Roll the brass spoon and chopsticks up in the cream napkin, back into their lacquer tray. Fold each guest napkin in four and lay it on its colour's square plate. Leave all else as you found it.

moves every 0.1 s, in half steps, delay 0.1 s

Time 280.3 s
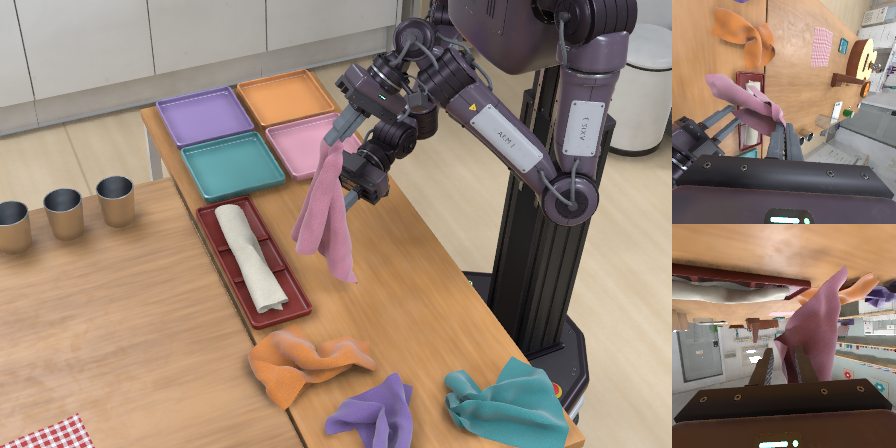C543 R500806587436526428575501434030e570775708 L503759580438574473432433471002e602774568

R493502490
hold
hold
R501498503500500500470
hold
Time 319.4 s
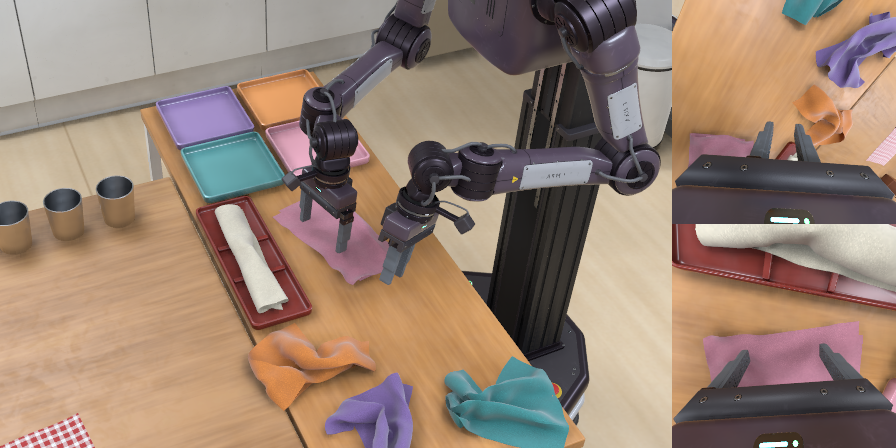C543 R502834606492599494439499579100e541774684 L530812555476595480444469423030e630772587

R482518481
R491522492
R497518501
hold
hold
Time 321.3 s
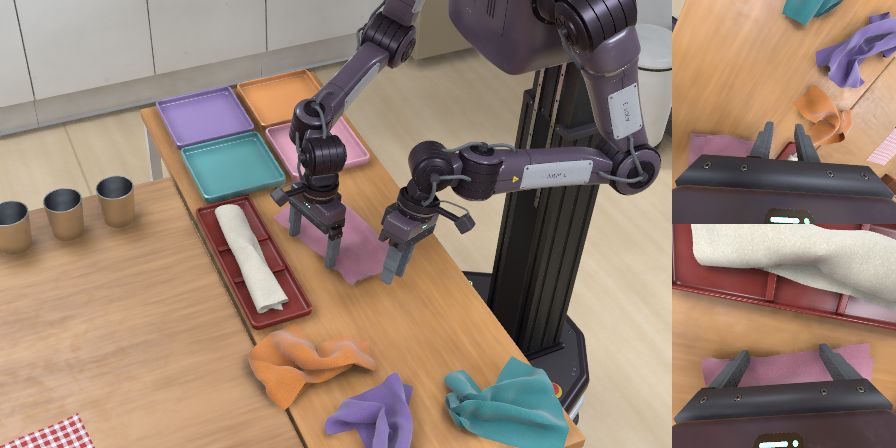C543 R497839601492599494439500579100e535772682 L530812555476595480444469423030e631772587

R506502511
R506502511
R506502511
R507502510
R507502510
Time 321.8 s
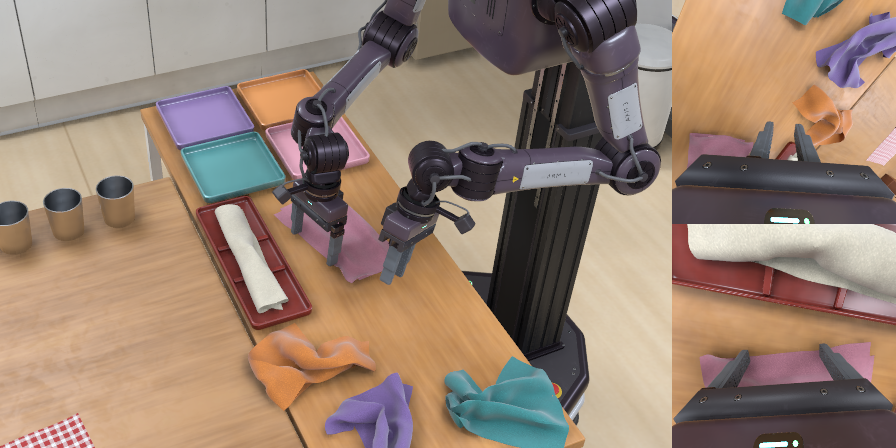C543 R498839603491599494439500579100e536773684 L530812555476595480444469423030e631772587

hold
R504502506
hold
hold
hold
R503492503
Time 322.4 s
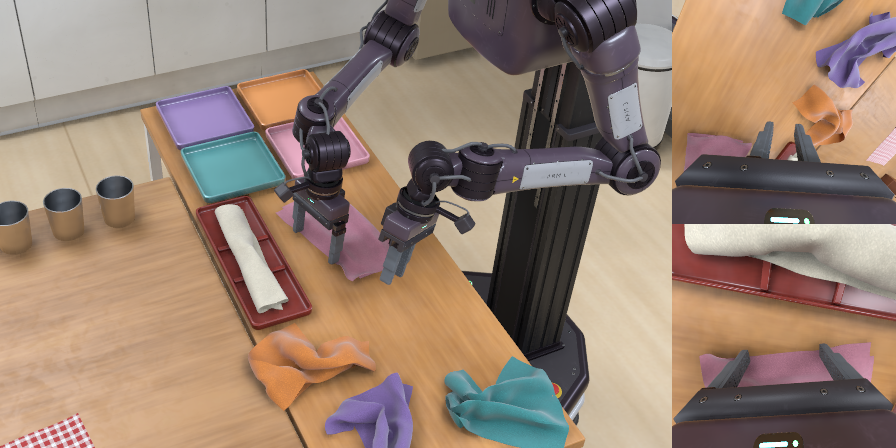C543 R498839604491599494439500579100e536773685 L530812555476595480444469423030e631772587

R505480504500498500490
R512472507501500498468
R523472517503500497500
R530480526504500495500
R534490532505500493500
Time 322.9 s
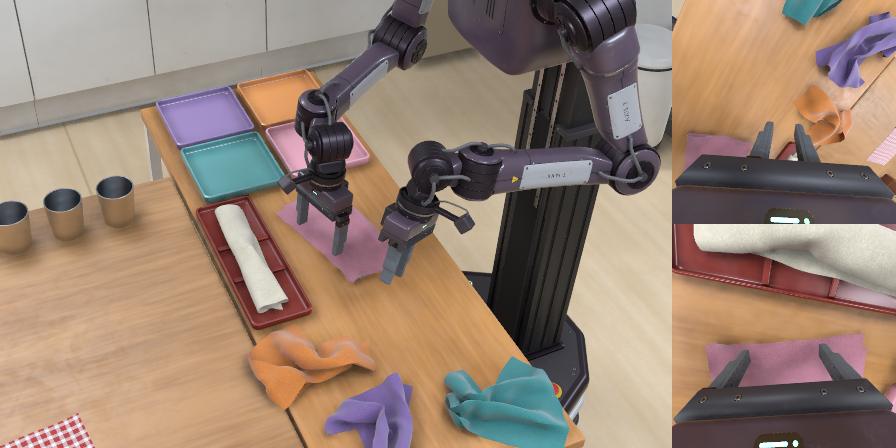C543 R501834606493600495439500579091e542774684 L530812555476595480444469423030e631772587

R536498533505500493500
R535500530505500493500
R532504527507500494500
R529510524504500495500
R518516514
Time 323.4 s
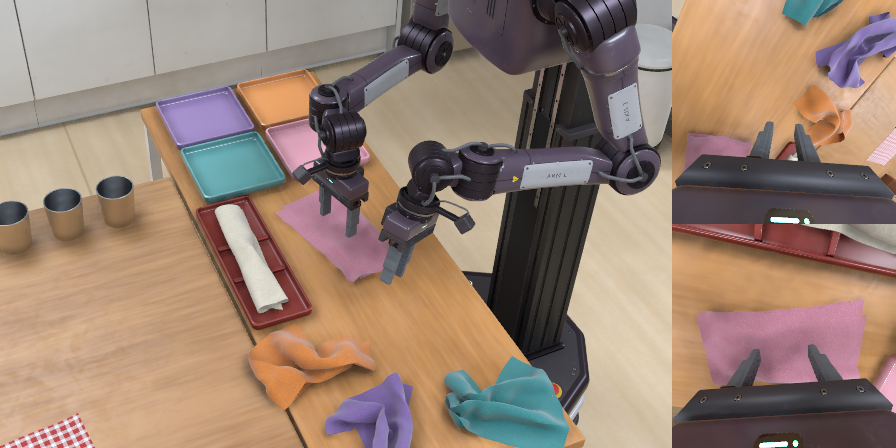C543 R510833614499600499439500579068e554776683 L530812555476595480444469423030e630772587

R506516507
R499510502
hold
hold
hold
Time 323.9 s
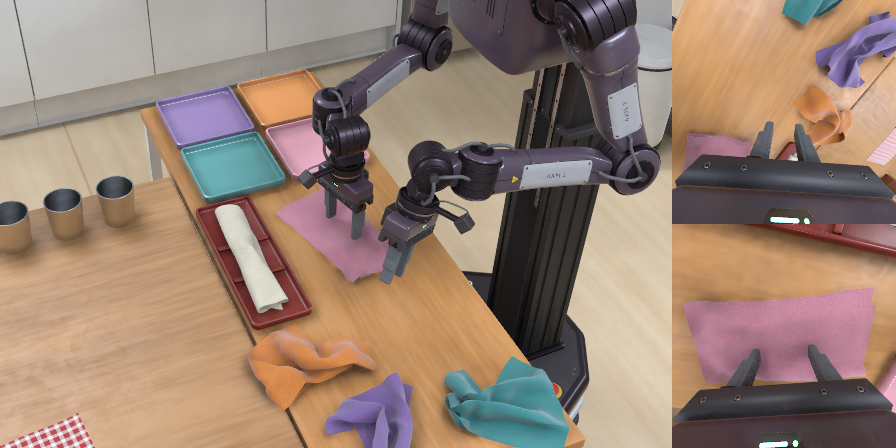C543 R512837615500600500439500579068e553776686 L530812555476595480444469423030e630772587

R502502501
R502504501
R502506501
R503508497
R505506498
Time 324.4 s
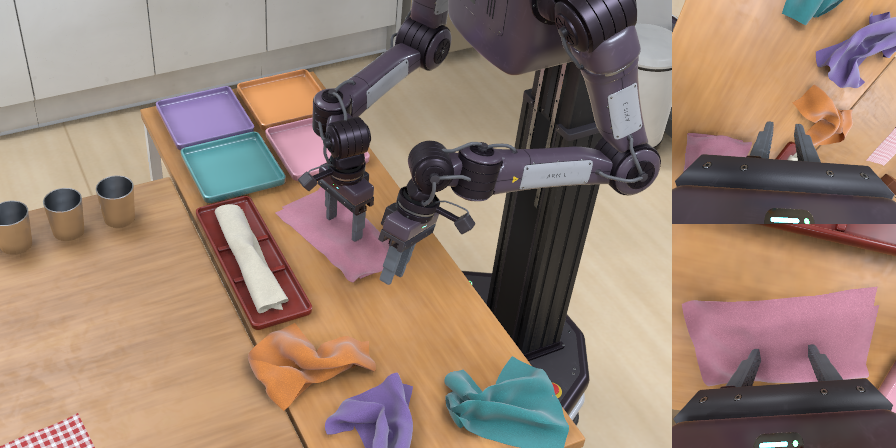C543 R512838615500600500439500579068e552776687 L530812555476595480444469423030e630772587

R504502500
hold
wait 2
R501500503
R501502503
R502504501
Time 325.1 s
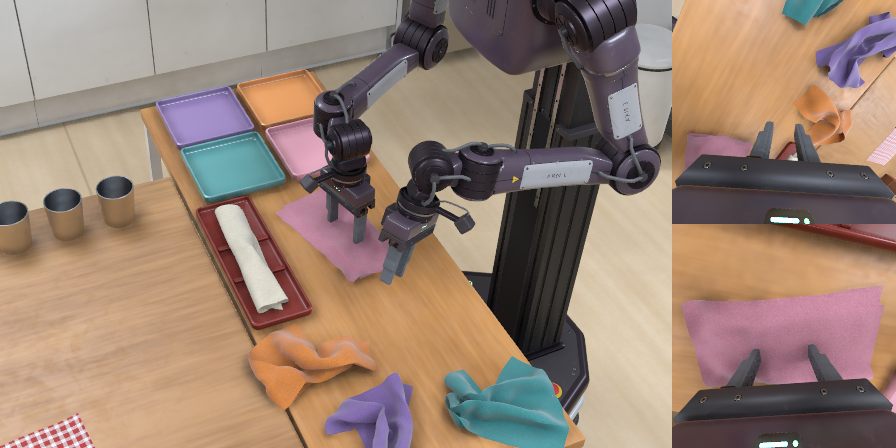C543 R513839615500600500439500579068e551776687 L530812555476595480444469423030e630772587

R500506500
hold
R501506503
R501504503500500500490
R501504503502500501490
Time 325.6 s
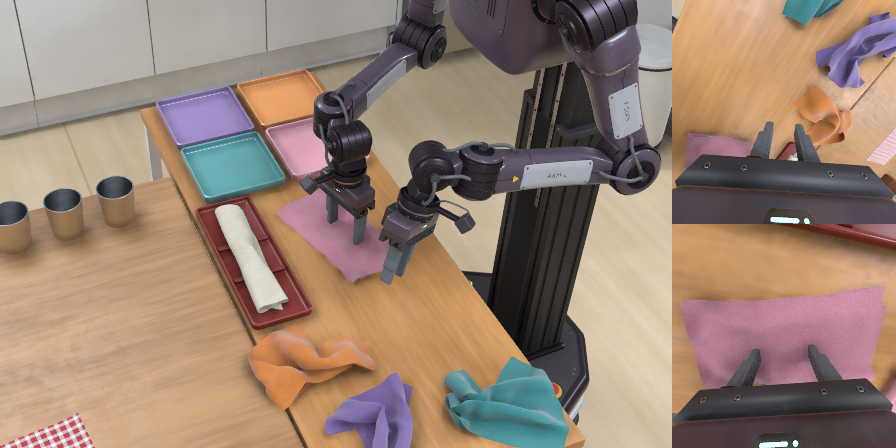C543 R513839614500600500438500579068e550776687 L530812555476595480444469423030e630772587

R501504503502500501490
R501504503500500500500
L501498503
R500502504
R500502504500500500493
hold
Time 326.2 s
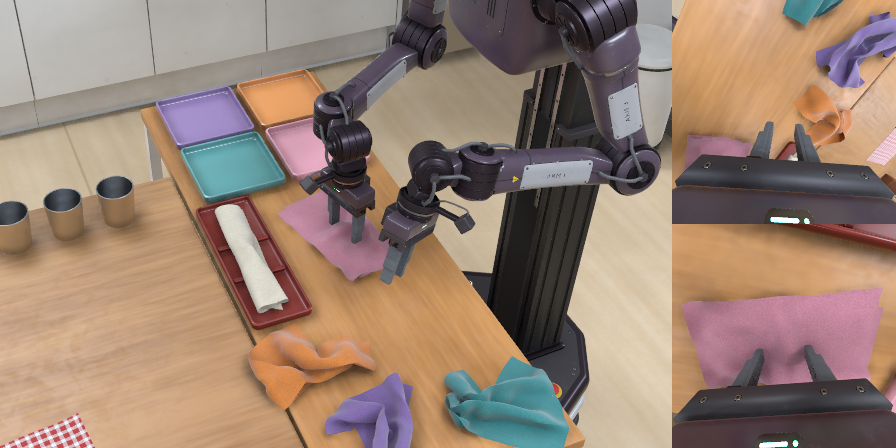C543 R513839614500600500438500579058e550776687 L530812555476595480444469423030e630772586

hold
R501504503
R501504503502500501504
hold
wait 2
R500502504500500500490
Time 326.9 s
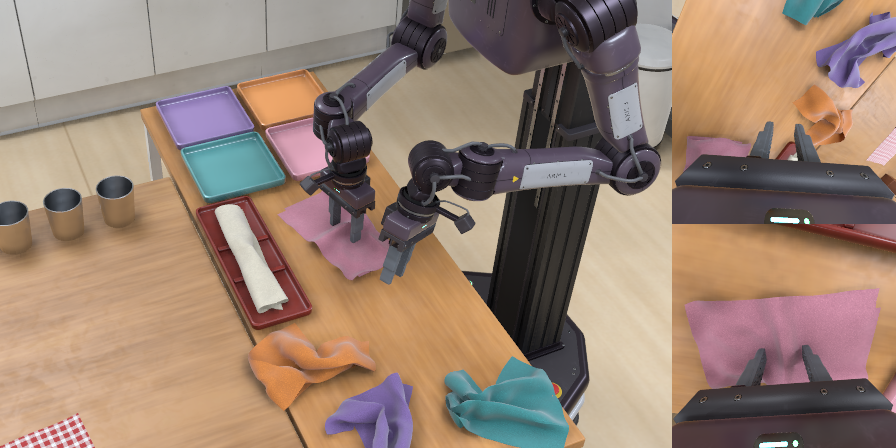C543 R513839614500600500438500579052e550776687 L530812555476595480444469423030e630772587

R501502503500500500490
hold
R501504503
hold
hold
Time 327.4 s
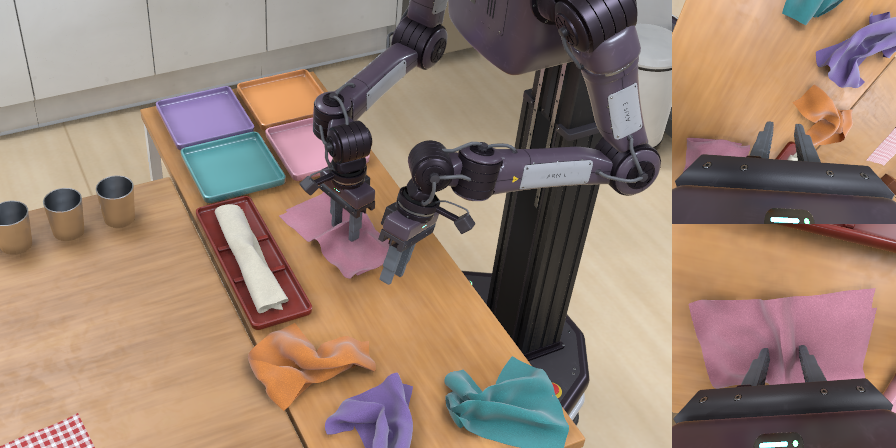C543 R513839614500600500438500579042e550776687 L530812555476595480444469423030e630772586

R500502504500500500492
hold
R501504503
hold
hold
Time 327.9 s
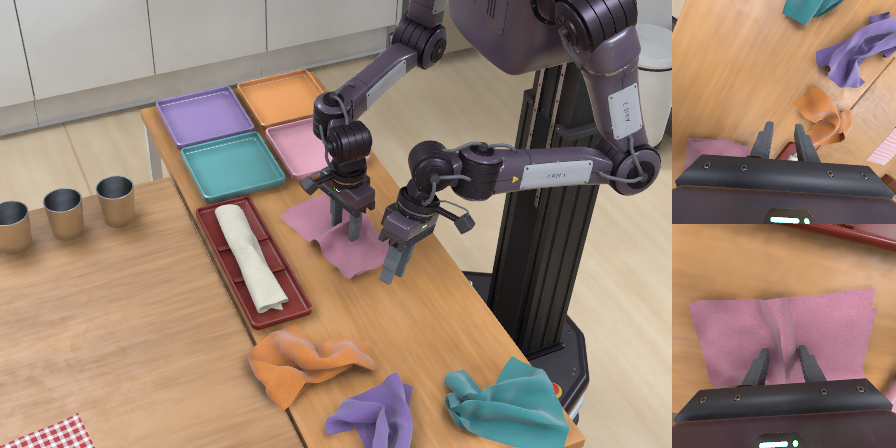C543 R513839614500600500438500578035e550776687 L530812555476595480444469423030e630772586

hold
R500502504500500500492
hold
R501504503
hold
R503504503500500500490
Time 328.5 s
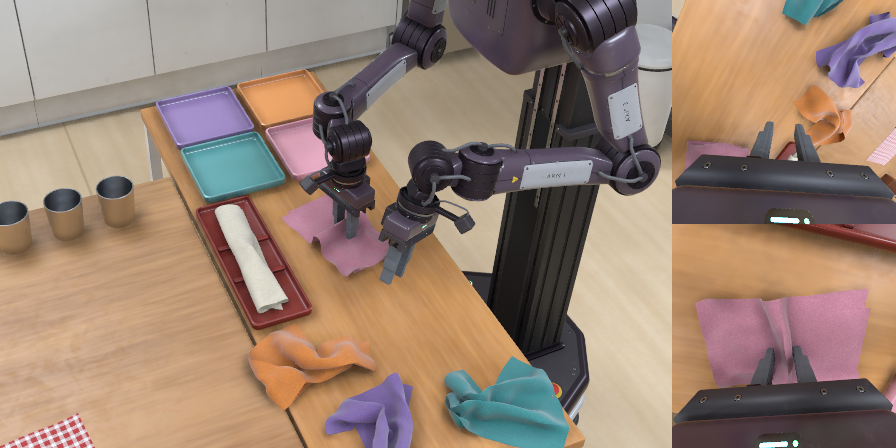C543 R513839614500600500438500578026e550776687 L530812555476595480444469423030e630772586

R501502503500500500490
hold
R500504504
R500504504502500501492
R500504504502500501492
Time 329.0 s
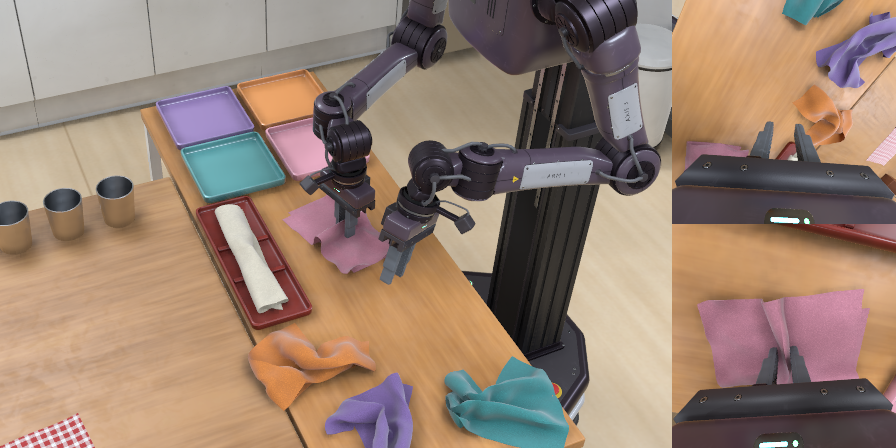C543 R513839614500600500438500578012e550776687 L530812555476595480444469423030e630772586

R501504503500500500495
hold
hold
hold
hold
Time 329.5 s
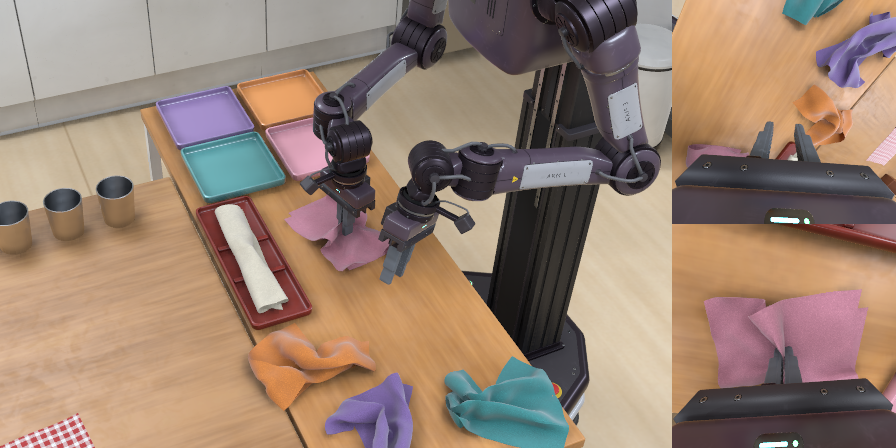C543 R513839614500600500438500578002e550776687 L530812555476595480444469423030e630772586

hold
R501504503
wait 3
R501494503499502502500
R500484504498504505500
R500472504497504507500
R502464505496506509500
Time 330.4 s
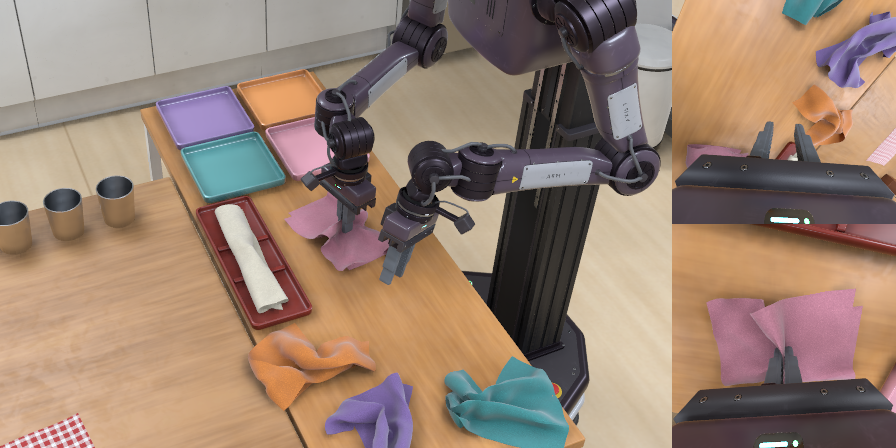C543 R513837615497600499439499580002e551776689 L530812555476595480444469423030e630772587

R500462504495506511500
R499464506495506511500
R497464507493508510500
R496466509493512510500
R493470510492518508500
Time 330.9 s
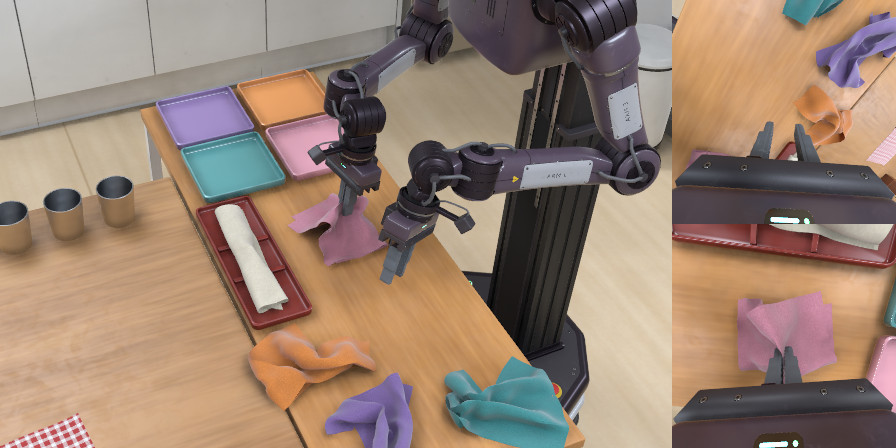C543 R512827616487599494445498584002e554777693 L530812555476595480444469423030e630772587

R491472511491526505500
R492470514491530505500
R493470516491530505500
R493472516491528505500
R491472516491528505500
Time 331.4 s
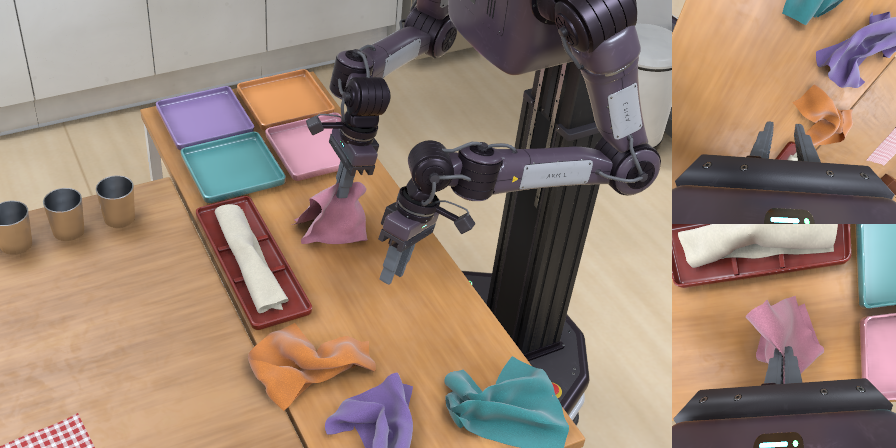C543 R510819620480598491468502595002e557777699 L530812555476595480444469423030e630772587

R490470513491530505500
R492474514491528505500
R494478513492522503500
R496484509495516502500
hold
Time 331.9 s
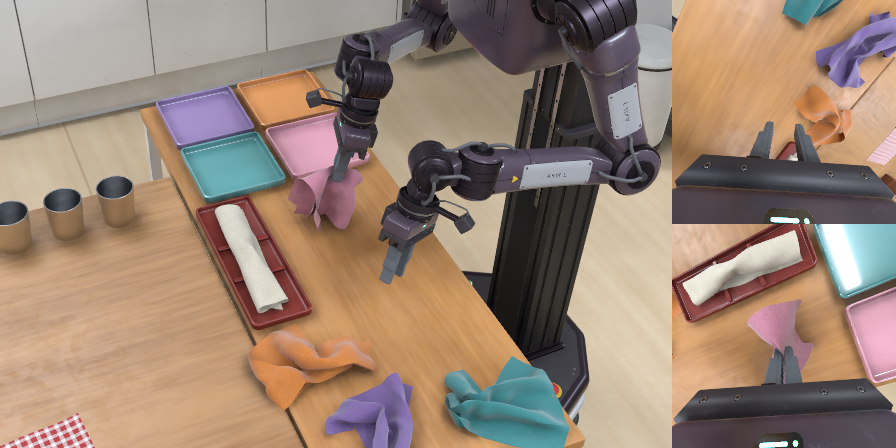C543 R508812623474596489491509599002e558776704 L530812555476595480444469423030e630772587

hold
hold
hold
hold
hold
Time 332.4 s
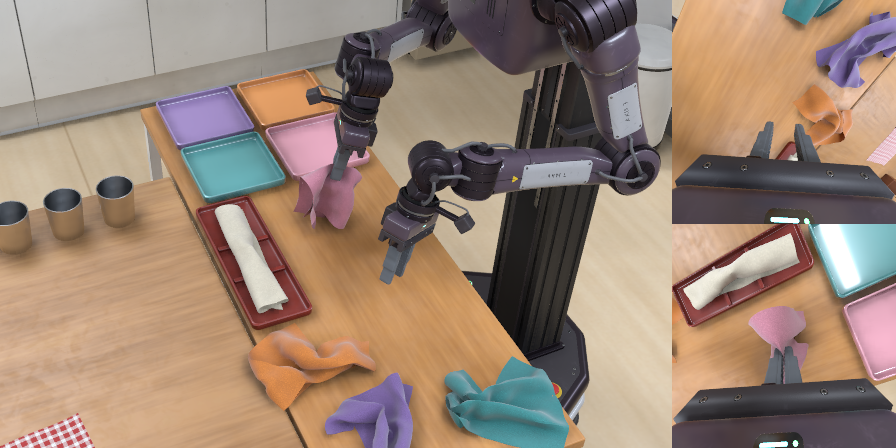C543 R507812623473596489493510599002e558776704 L530812555476595480444469423030e630772587

hold
hold
hold
R501498503
hold
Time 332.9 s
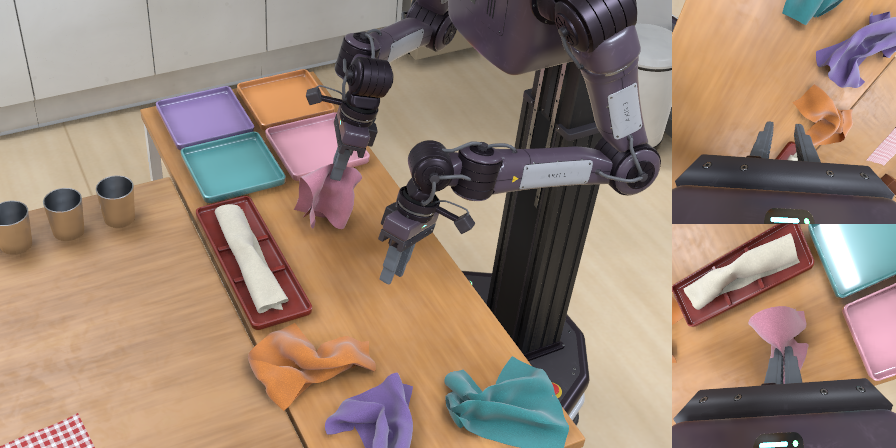C543 R507812623473596489493510599002e558776704 L530812555476595480444469423030e630772586

hold
hold
hold
hold
hold
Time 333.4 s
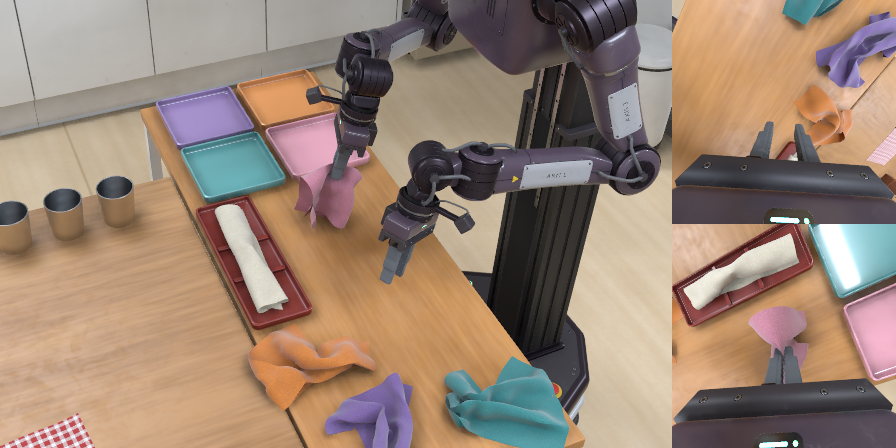C543 R507812623473596489493510599002e558776704 L530812555476595480444469423030e630772586

hold
R493496510498508499500
R485494520496518500500
R479490528496524500500
R471488535494530499500
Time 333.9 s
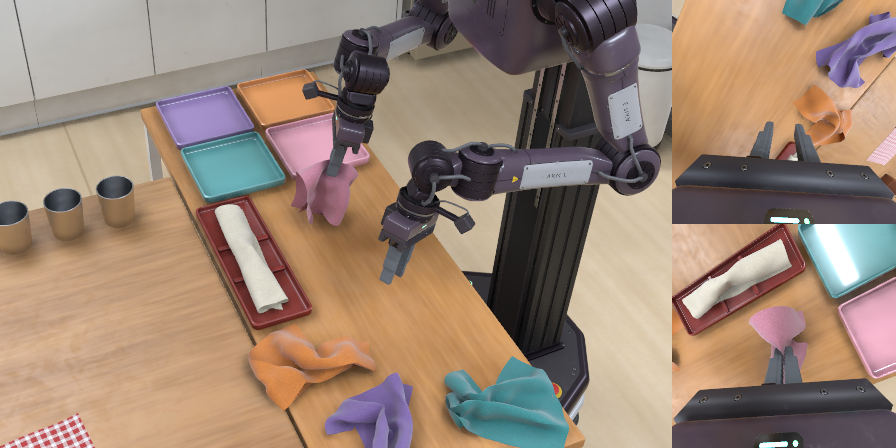C543 R505811626473596489502512599002e559776705 L530812555476595480444469423030e630772586

R471490537493532501500
R471490537493534501500
R472490538494534499500
R472490538494532499500
R472490538493532501500
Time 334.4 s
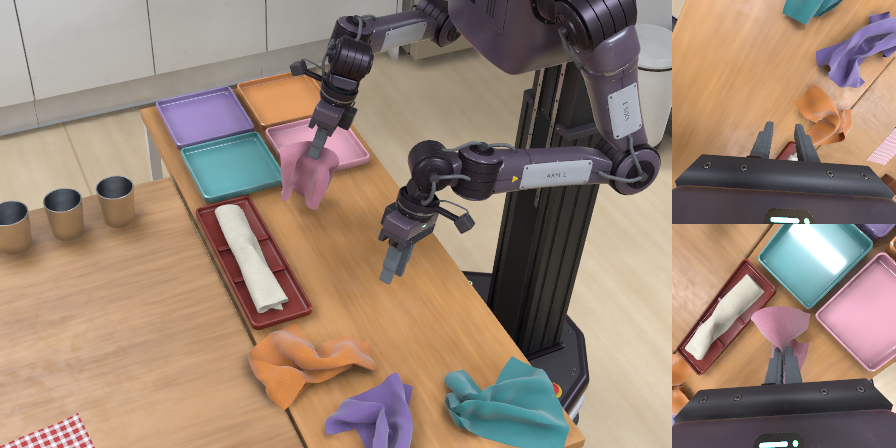C543 R497808636470595492532518593002e563775707 L530812555476595480444469423030e630772587

R471490537493532501500
R469492541493532501500
R470496544491532500500
R471500546490532502500
R472500549490532502500
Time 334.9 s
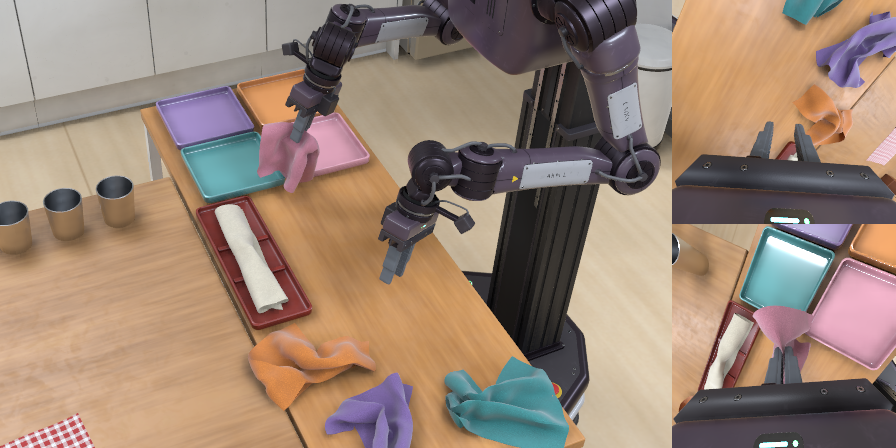C543 R488807647468595494558525577002e566775709 L530812555476595480444469423030e630772587

R471500551490532502500
R473500547489532500500
R473502547491532500500
R475504548490532502500
R484508547489528504500
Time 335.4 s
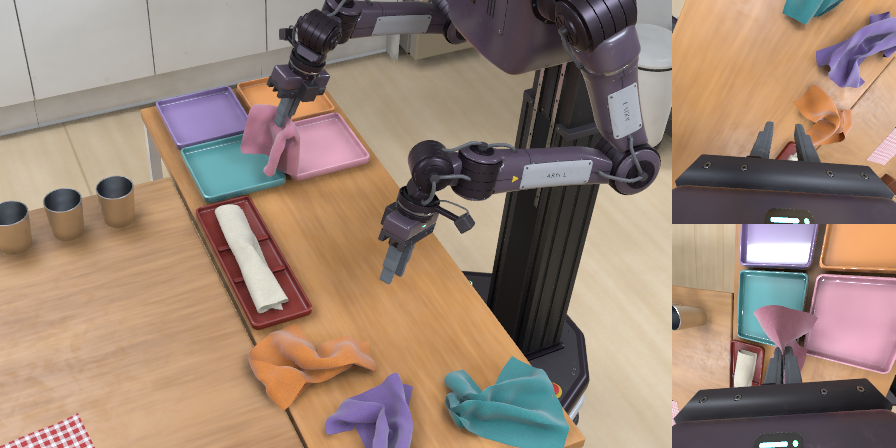C543 R480808660466594496578531554003e571774709 L530812555476595480444469423030e630772587

R496514544489522504500
R511522540490514507500
R525530537492506508500
R534532532493502510500
R536532527493502510500e519442602
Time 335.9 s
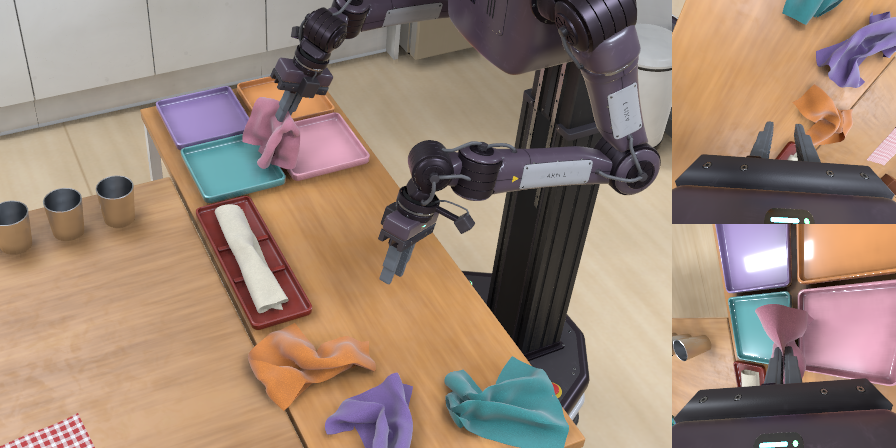C543 R482814671460591493583540538003e579769719 L530812555476595480444469423030e630772587

R539534521493500510500
R539536515493500512500
R539536515493498512500e507442564
R541534516493498512500
R541532516493500512500
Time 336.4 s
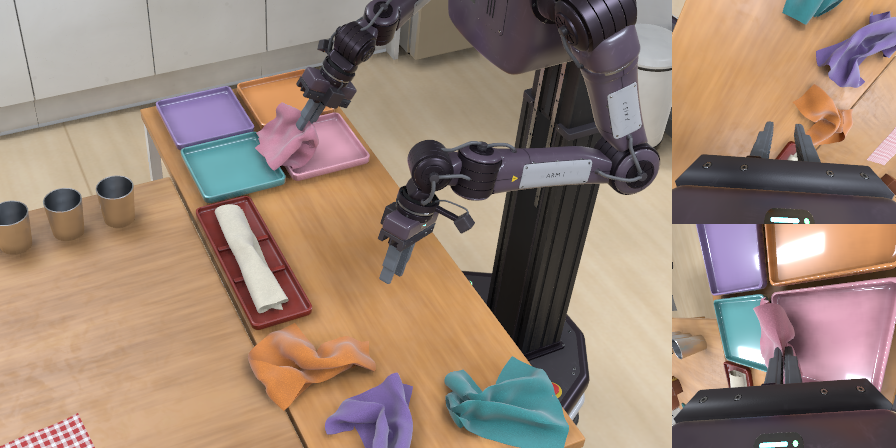C543 R492824676451586486578551536003e581753743 L530812555476595480444469423030e630772587

R543530517495500511500
R543530517495500511500
R539530515493500510500
R531524514494500508500
R522516510498498505500
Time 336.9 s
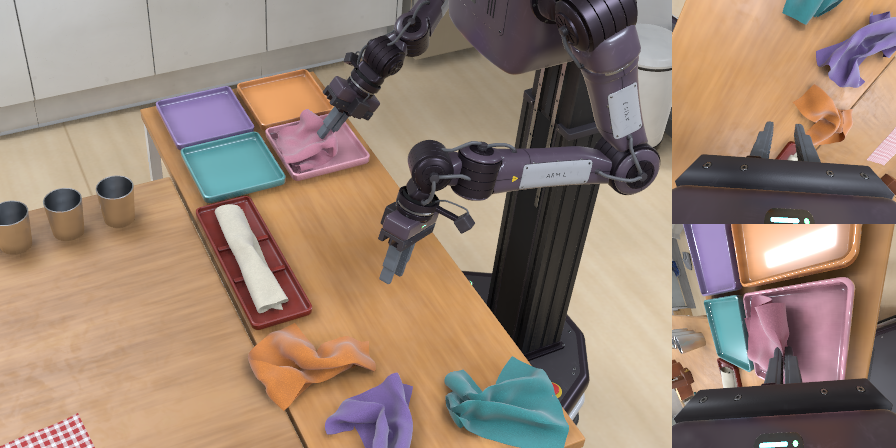C543 R503832681443580481573560533003e588744747 L530812555476595480444469423030e630772587

R514508504
hold
hold
R500498500
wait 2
R502500501500500500516
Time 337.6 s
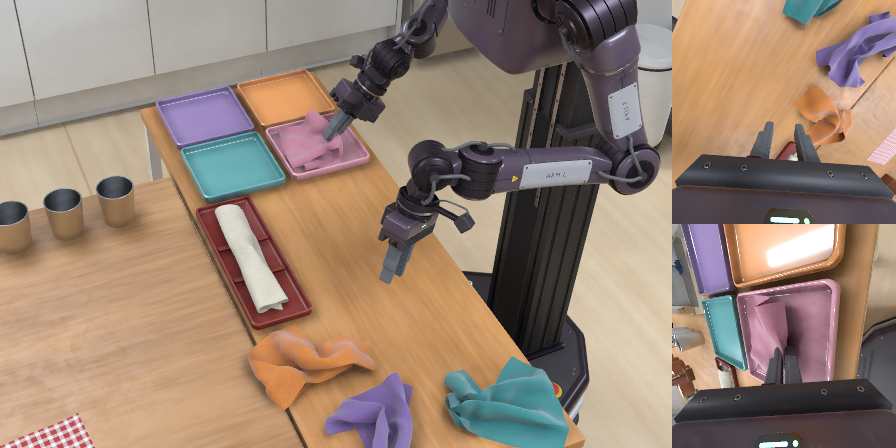C543 R505834681442579480572561533003e589743748 L530812555476595480444469423030e630772586

hold
hold
hold
hold
R509498504502502496500
R518500508507502490500
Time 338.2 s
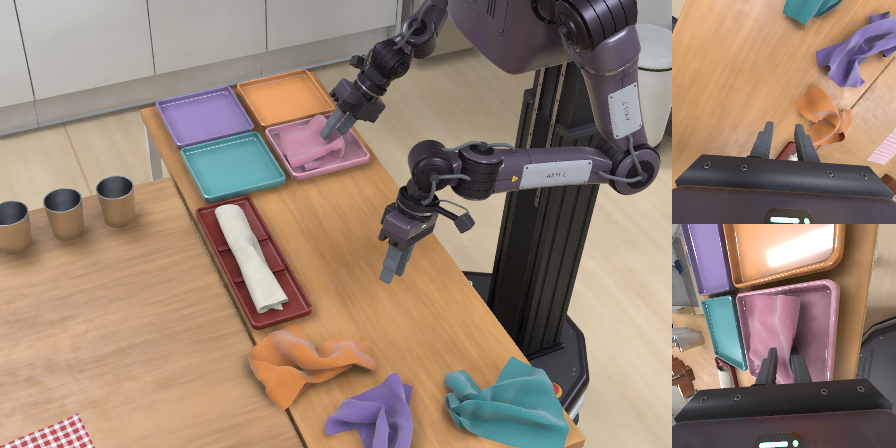C543 R505834682442579480572561533019e589743748 L530812555476595480444469423030e630772587

R525500509511502485500
R528496510512502481500
R526486511513502480500
R519474512513502480500
R511468509512502481500
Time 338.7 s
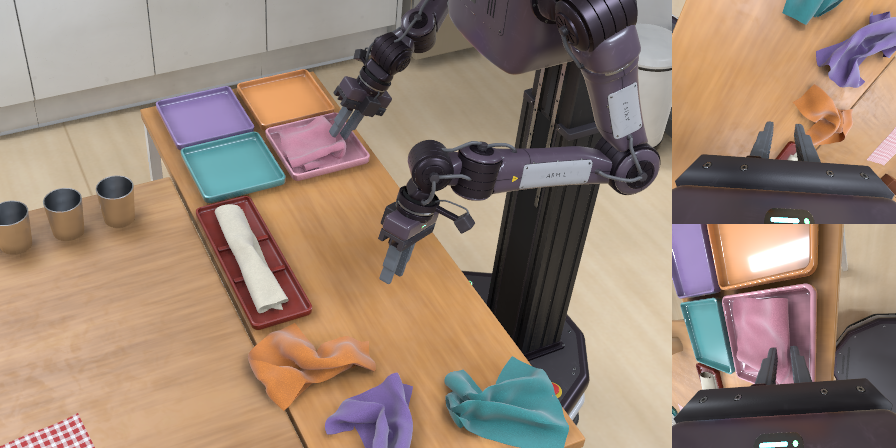C543 R511833684453588489580547537019e589742749 L530812555476595480444469423030e630772587

R508466508512502483500e505504493
R497466507509502489500e509510489
R489470506507502494500e507512488
R481472505506502496500e505520483
R477474503505502498500e509524475
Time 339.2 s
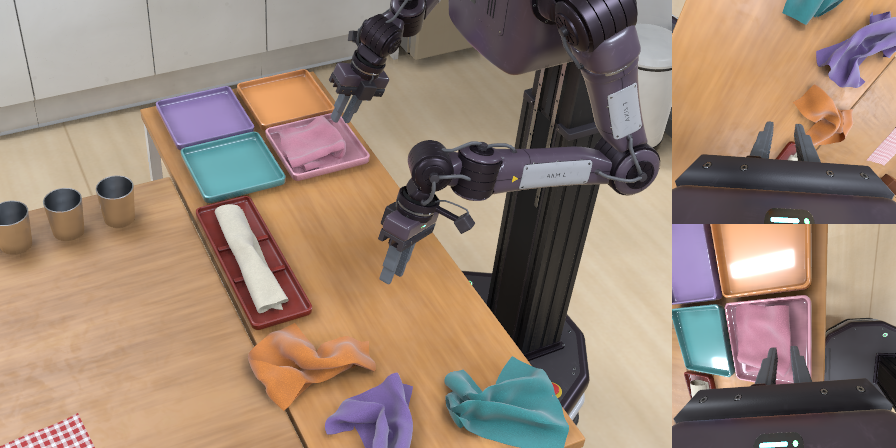C543 R511824686465594499586533539019e590743747 L530812555476595480444469423030e630772587

R475476502505500498500e512530468
R477478503505500498500e512532462
R476478505505502498500e511534459
R476478505505502498500e508536456
R474476504504500500500e507534453
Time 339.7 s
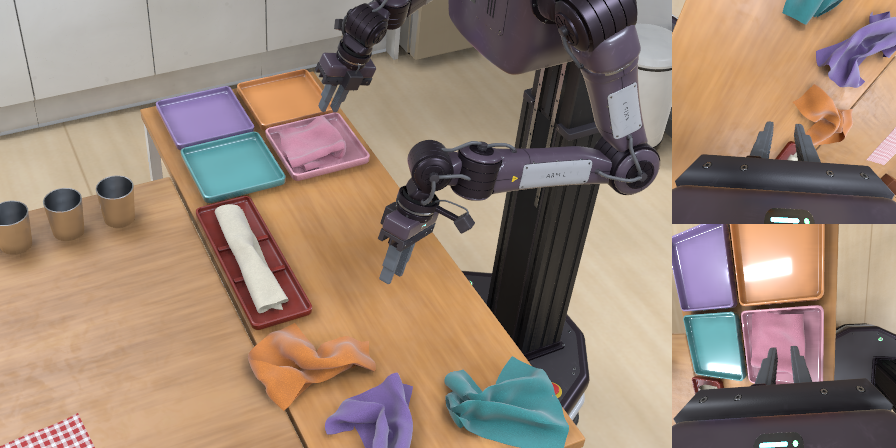C543 R504818687467594504587529540019e593751738 L530811555476595480444469423030e630772586

R476474505504500500500e505534454
R481478503504502500500e498528464
R486486503e495518476
R493494501503500499500e496508489
R499498502e498502499
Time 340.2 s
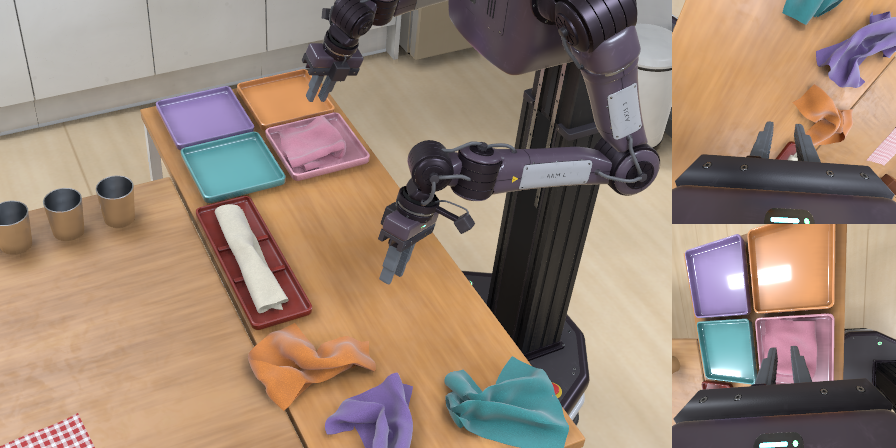C543 R499812688468594508588526540019e594759727 L530812555476595480444469423030e630772587

Re499500502
hold
hold
L498504495502494501504
L493510490503486499500
